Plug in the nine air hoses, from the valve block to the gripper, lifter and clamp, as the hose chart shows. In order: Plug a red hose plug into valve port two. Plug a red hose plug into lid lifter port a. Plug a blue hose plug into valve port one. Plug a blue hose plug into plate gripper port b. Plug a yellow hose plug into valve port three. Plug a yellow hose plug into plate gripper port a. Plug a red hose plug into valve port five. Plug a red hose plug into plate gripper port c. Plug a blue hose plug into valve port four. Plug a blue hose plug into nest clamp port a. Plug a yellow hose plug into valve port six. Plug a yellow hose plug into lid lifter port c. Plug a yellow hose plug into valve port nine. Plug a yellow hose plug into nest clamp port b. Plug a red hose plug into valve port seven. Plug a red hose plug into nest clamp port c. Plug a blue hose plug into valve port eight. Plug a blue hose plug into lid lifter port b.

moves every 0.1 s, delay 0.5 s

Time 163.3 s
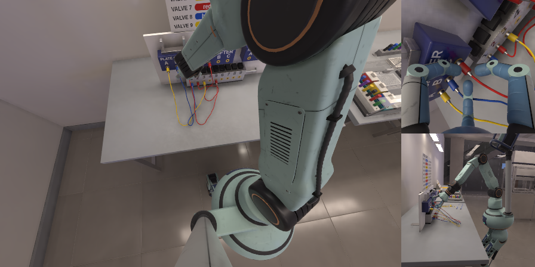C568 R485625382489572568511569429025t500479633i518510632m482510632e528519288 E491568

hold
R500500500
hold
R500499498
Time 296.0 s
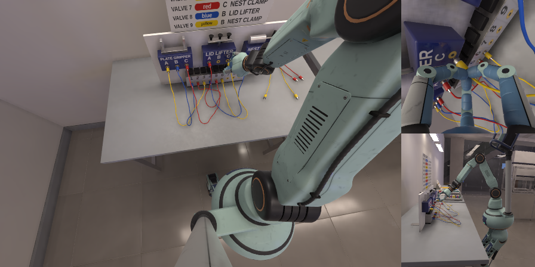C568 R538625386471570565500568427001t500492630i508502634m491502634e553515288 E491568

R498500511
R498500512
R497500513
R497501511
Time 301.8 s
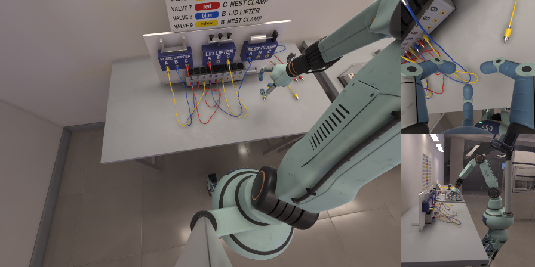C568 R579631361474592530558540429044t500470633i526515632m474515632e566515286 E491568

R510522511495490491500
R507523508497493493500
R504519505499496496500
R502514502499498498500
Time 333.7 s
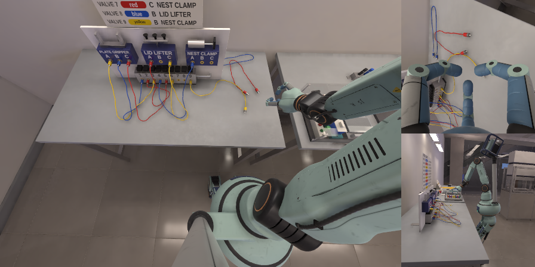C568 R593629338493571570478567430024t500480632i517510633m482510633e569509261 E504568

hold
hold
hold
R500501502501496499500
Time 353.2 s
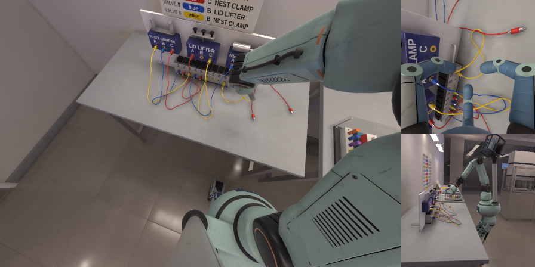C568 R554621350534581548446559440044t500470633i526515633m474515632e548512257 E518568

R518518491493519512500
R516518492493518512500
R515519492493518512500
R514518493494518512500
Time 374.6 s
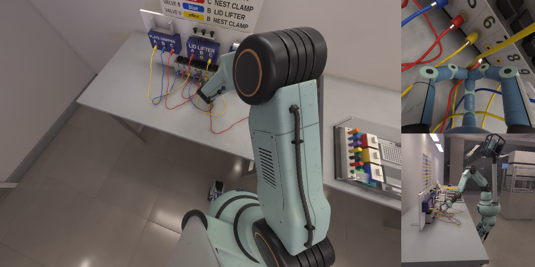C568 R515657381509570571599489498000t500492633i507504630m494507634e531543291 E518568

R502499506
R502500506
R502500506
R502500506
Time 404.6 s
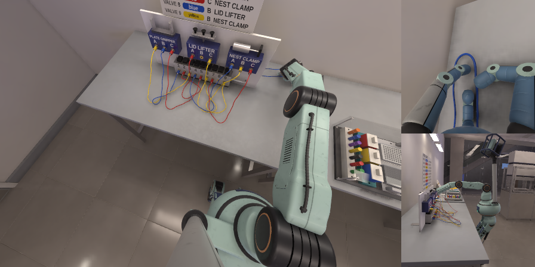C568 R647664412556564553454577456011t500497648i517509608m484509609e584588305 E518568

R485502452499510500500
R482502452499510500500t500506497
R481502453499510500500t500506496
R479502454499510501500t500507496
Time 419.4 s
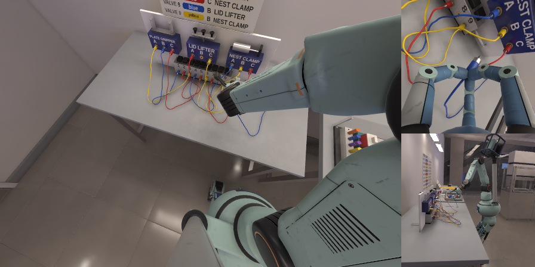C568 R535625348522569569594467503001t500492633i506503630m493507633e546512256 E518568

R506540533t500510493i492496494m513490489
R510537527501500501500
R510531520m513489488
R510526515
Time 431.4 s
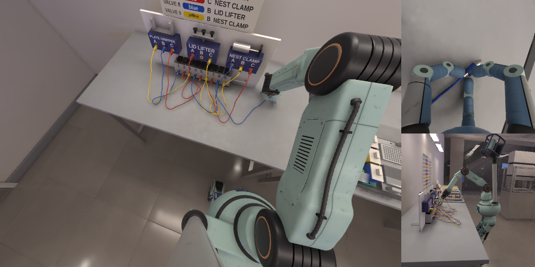C568 R608665373547579540586470459012t500486633i513507633m488507633e568547295 E518568

hold
R501503500499500500500t500503498
R501503500t500503498
hold
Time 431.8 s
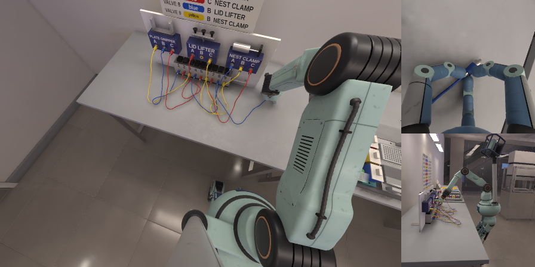C568 R608665373547579540586469459010t500487632i514507633m491505634e568547295 E518568

hold
R501497500
R501493500
R501489500t500503498m504497497
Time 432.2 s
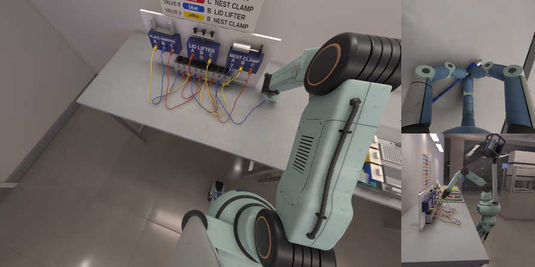C568 R608665373547579540586469459008t500488632i512507631m491505632e568547295 E518568

R499486499t500504498i497498499m505496497
R497483496t500504498i497498498m506496496
R494480493499499500500i498499499m505496496
R489477486t500504498i498499499m506495496
R485473479498499499500m505496496
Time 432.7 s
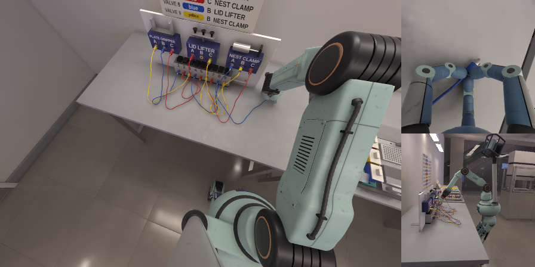C568 R608663373547579539586469460006t500489632i510506631m492506632e568546294 E518568

R479472470497499499500t500505497i497499499m506495495
R474472464497498499500t500506497i496498498m508494494
R471472461497497499500t500507496i495497497m509493493
R470472462498497499500t500508495i494497496m511492492
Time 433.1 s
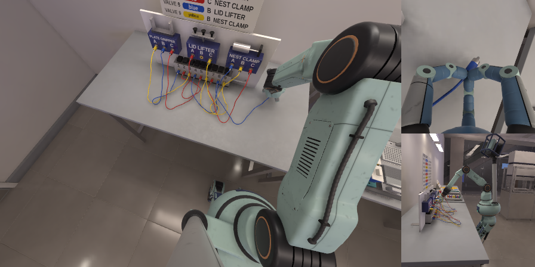C568 R606656371547579539586469460003t500490632i507504629m492506632e567541290 E518568

R465472467499496499500t500509494i493496495m512491490
R460473476500494499500i492496494
R456475490502492499500m513491489
R452478504503492500500t500510493i492495494
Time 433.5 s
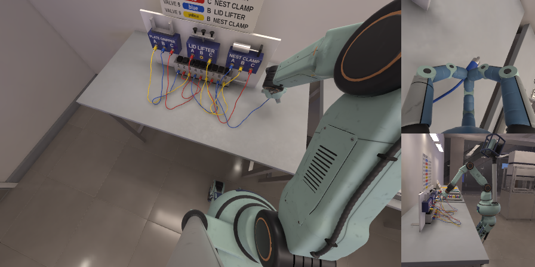C568 R597644359547580538587467463002t500490632i506503629m492506632e562527279 E518568

R451480513504492500500
R450481517505491500500t500508495i493496496m511491491
R450481517505491501500t500509494i492496495m512491490
R451481517505492501500t500510493i491495493m513490489
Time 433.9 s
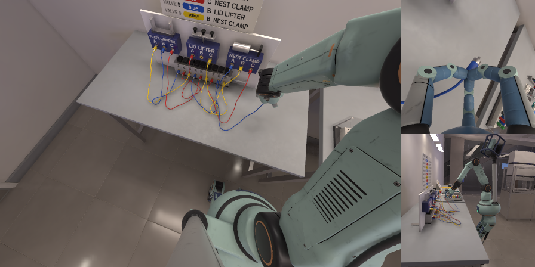C568 R582631345545579541589465470001t500491632i506503630m493506633e555515264 E518568

R451481517506493501500
R451482517506493502500t500509494i492496494m512491490
R451481517506493502500t500510493i491495493m513490488
R452481517506493502500i492496494m512491489
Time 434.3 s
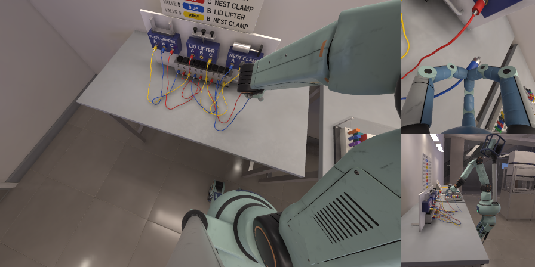C568 R560622349540576552592466479001t500491633i506503630m493506633e549512258 E518568

R450483518506494502500t500509494i493496495m511492491
R450488518506495502500i492496494m512491489
R451501517504495501500i493496495m511491491
R452515516501496500500i492495494m513491489
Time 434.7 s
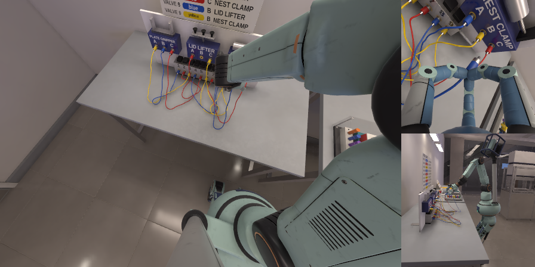C568 R538614357533572562594468487001t500491633i506503630m493506633e544513258 E518568

R458528516500497499500t500510493i491495493m514490488
R465537517499498498500t500509494i492496495m512491490
R478535522498499498500t500510493i491495493m513490489
R491528527498499498500m514490488
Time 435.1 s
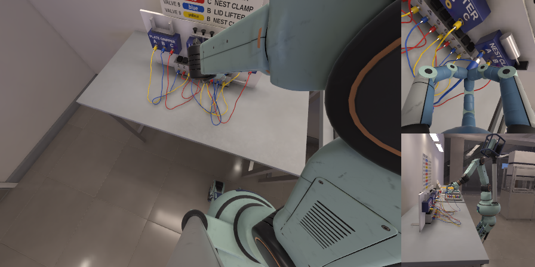C568 R516606365526567570596472492001t500491633i506503630m493506633e537515260 E518568

R501518528t500511492
R506509526
R507504520
R506502513t500509493i492496494m512491489
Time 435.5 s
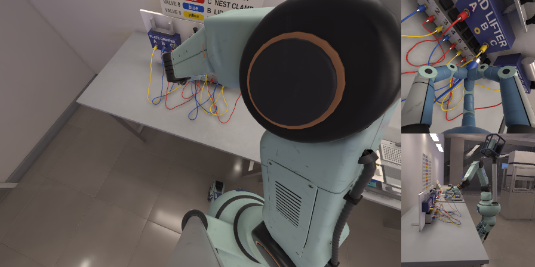C568 R498617372524566571595470496001t500491633i506503630m493506634e525525271 E518568

R503501506t500508494i494497495m511492491
R501500502
hold
hold
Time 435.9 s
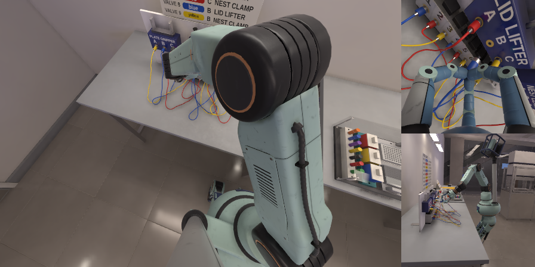C568 R496626384525567570595468497000t500491633i506503631m493506634e521535280 E518568

R502499504499502500500
R503499508497504501500
R503499510496506501500
R503499509497506501500
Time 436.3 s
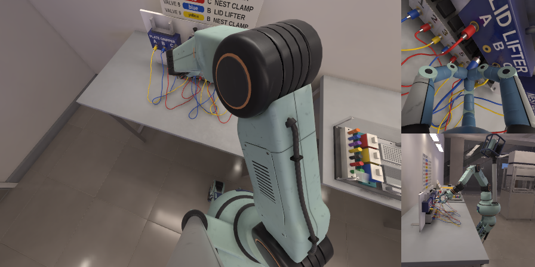C568 R498626388524567570595468498000t500491633i506503631m493506634e521537282 E518568

R502500507498503501500
R502500506
R502500505
R502500506
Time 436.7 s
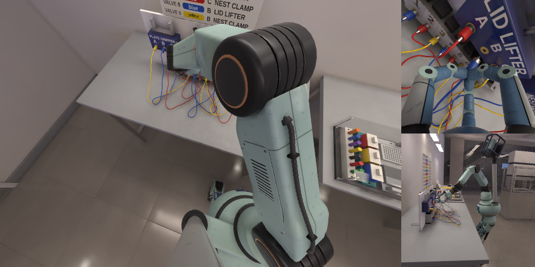C568 R499626390527569567595469495000t500491633i506503631m493506634e521538284 E518568

R502500506
R503499508t500509494i493496495m512491490
R504500510t500510493i492495494m513491489
R506501512t500511493i491495493m514490488
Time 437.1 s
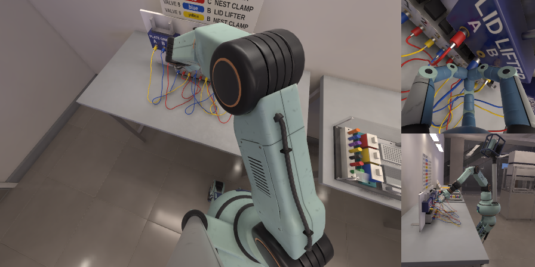C568 R500626393529571564595470491000t500491633i506503631m493506634e521541286 E518568

R507501515
R509502516
R510503517i492496494m515492490
R511504517t500509495i496498497m512494493
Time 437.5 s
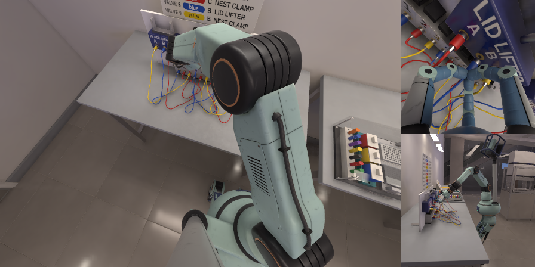C568 R500626394529572564595470492001t500491633i505503630m492506634e521542287 E518568

R511505517t500507497i499500500m509496497
R511507515
R510508511
R509508507
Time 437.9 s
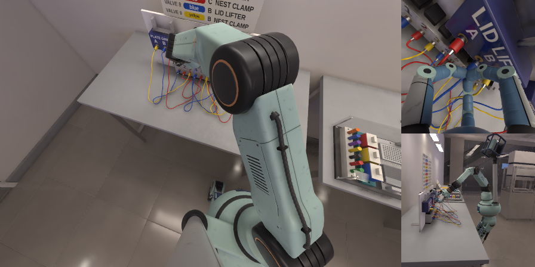C568 R500625396528571564595470492001t500489633i505502629m491504632e521543289 E518568

R508507504
R506505503
hold
hold
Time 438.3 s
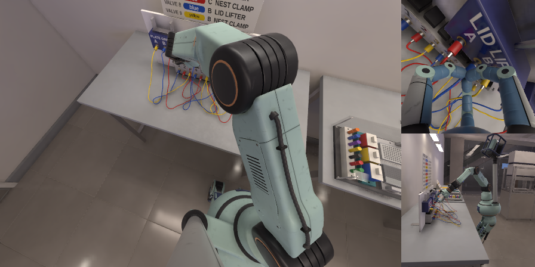C568 R500624397528571564595470492002t500488632i504501629m490503631e521544289 E518568

hold
R504502502
R502502499
R500502495
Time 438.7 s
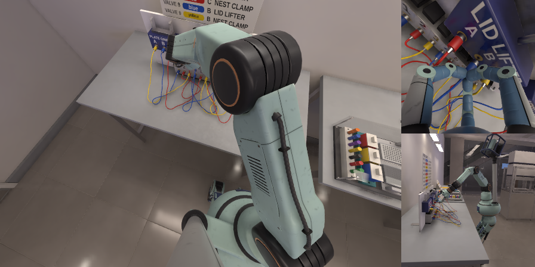C568 R500625394528571564595470492002t500489633i505503630m490505633e521542287 E518568

R498501492
R497500490t500506496i497498498m508494494
R497500491t500507496m509494493
R497500493i496498497m510493492
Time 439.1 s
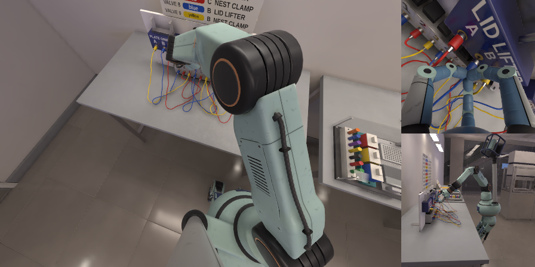C568 R500626394528571564595469492001t500490633i505503630m491505634e521542287 E518568

R498499495t500508495i495497496
Ri494497496m511492491
hold
hold
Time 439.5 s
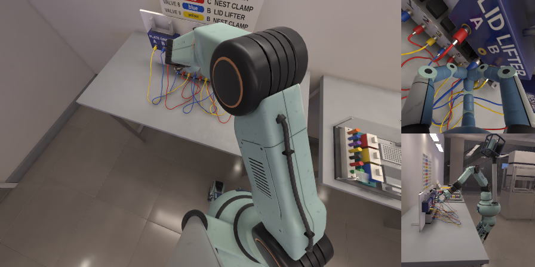C568 R499626390529571564595470492001t500491633i505503631m492506634e521540285 E518568

R501500503501497500500
R502500505502493499500
R502499505503491499500
R502499505503491499500
R502499505
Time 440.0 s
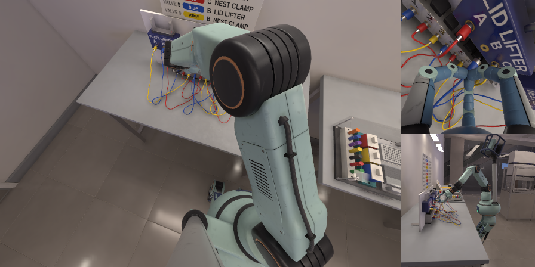C568 R498626388529571564595470492001t500491633i505503631m492506634e520539284 E518568

R502500505
R501500506
R502500506
R503500506
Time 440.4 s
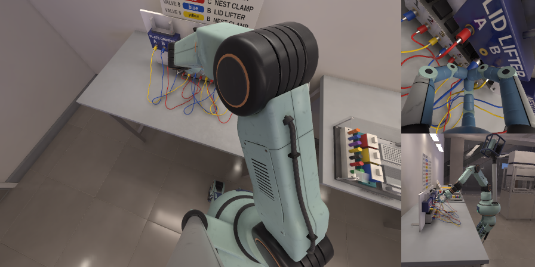C568 R499626390524569568595469499001t500491633i505503631m492506634e522538284 E518568

R502500506
R502500508t500509494i493496495m513491490
R503501510t500510493i492495494m514491489
R504501511t500511492i491494492m515490487
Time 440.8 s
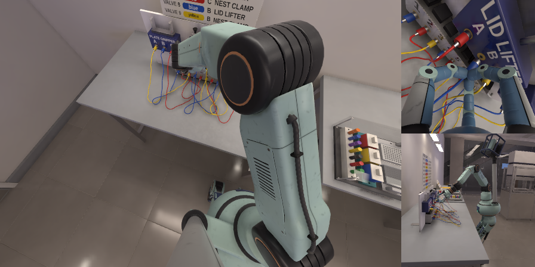C568 R499625393521568570595468502001t500491633i505503631m492506634e523538284 E518568

R505500512
R504501511
R504501511i491495493
hold
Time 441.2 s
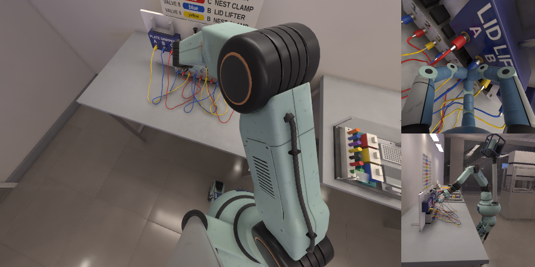C568 R500625395521568570595468502000t500491633i505503631m492506634e523539286 E518568

R504502510
R503502507
R502502503t500509494i494497496m513492491
R501502500
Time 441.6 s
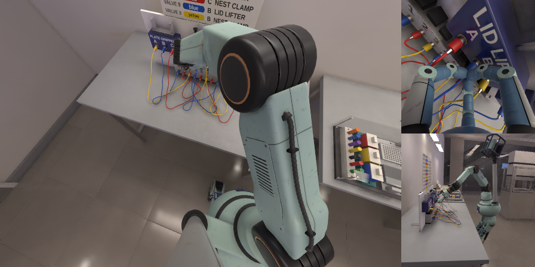C568 R501625397521568570595468502001t500490633i505503630m492505634e524540287 E518568

R500502497
Rt500511493i493496494m514492489
Ri492495493m514491488
R500500499t500512492i491495492m515491487
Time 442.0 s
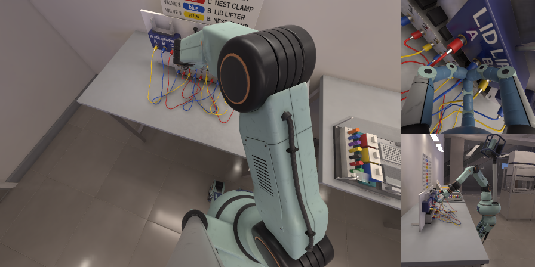C568 R501625397521568570595468502001t500490633i505503630m491505633e524540287 E518568

Rt500511492
Ri491495493m514490488
Rt500506494i496497495m509493491
R500500500t500496498i505503500m498499496
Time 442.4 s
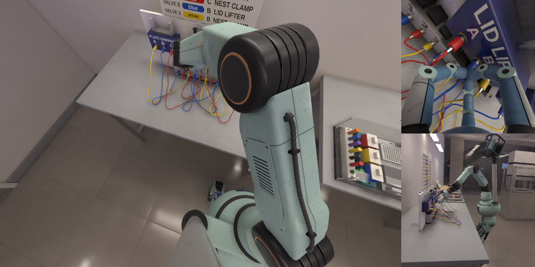C568 R500625395521568570595468502000t500491633i505503630m492505634e523539285 E518568

Rt500490499i511506502m491504498
Rt500489500i511507503m489505499
hold
Ri505503501m496502501
Ri502501500
hold
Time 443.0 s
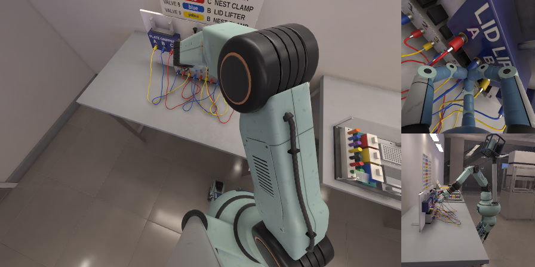C568 R501626395521568570595468502003t500489632i507504630m492506632e523539286 E518568

hold
Rt500501500
hold
hold
R500498500
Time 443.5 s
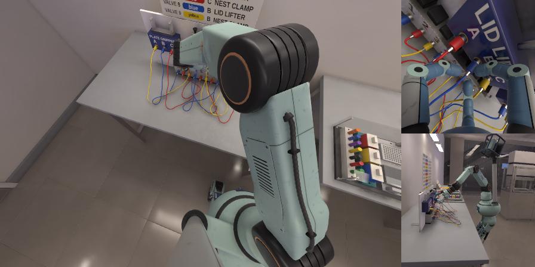C568 R500625395521568570595468502024t500480633i517510632m482510632e523539286 E518568

R499496498
R498493496
R498492493
R497491491
R497490491
R499494495
R500498498500500500500
R500500500
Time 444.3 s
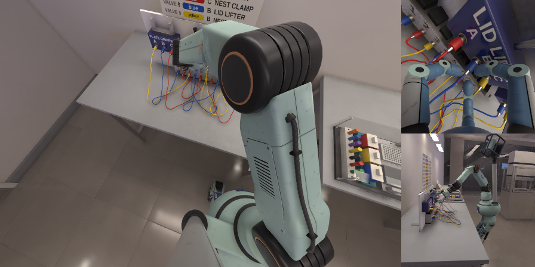C568 R500624394521568570595468502024t500480632i517510632m482510633e524538285 E518568

hold
R499499499
R495494494
R489489488
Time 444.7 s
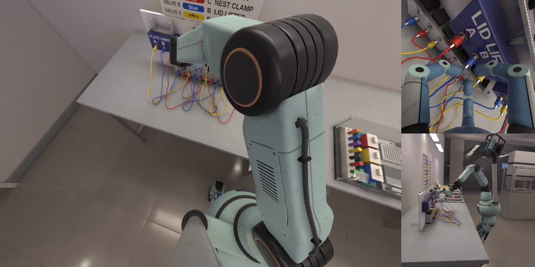C568 R499620391521568570595468502024t500480632i517510632m482510633e524535282 E518568

R482483483501500500500
R476479480
R468474478501500499500
R463472478
R460471476
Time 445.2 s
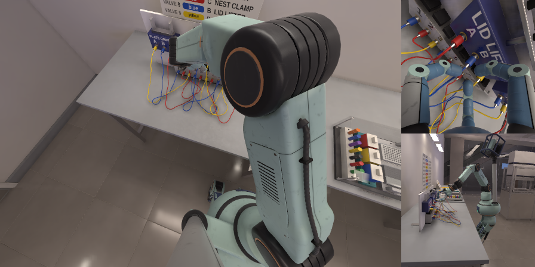C568 R498619390521568570595468502024t500480632i517510632m482510633e524534281 E518568

R460471474
R465474474
R470478477
R476482480499500501500
